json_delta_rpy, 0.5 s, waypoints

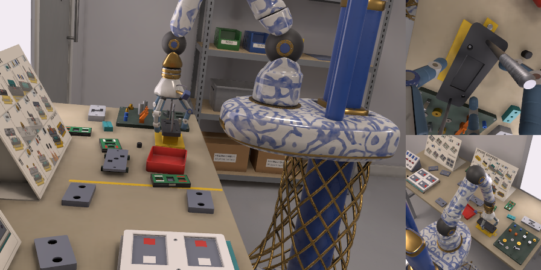R 373 -80 43, 0 0 -100, 100 -8 0, 92, tips 0 -56 146, 46 27 147, -46 27 146. Base. Camera 570 1261 426, -22 -93 -29, -97 20 12

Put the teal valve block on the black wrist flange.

{"arm": {"position": {"x": 27.7, "y": -15.7, "z": 30.3}, "rotation": {"roll": 0.0, "pitch": -0.1, "yaw": 2.0}, "grip": 0.50, "thumb": {"thumb_x": 0.0, "thumb_y": 12.7, "thumb_z": 0.5}, "index": {"index_x": -10.0, "index_y": -6.2, "index_z": 0.0}, "middle": {"middle_x": 9.9, "middle_y": -6.2, "middle_z": 0.1}}}
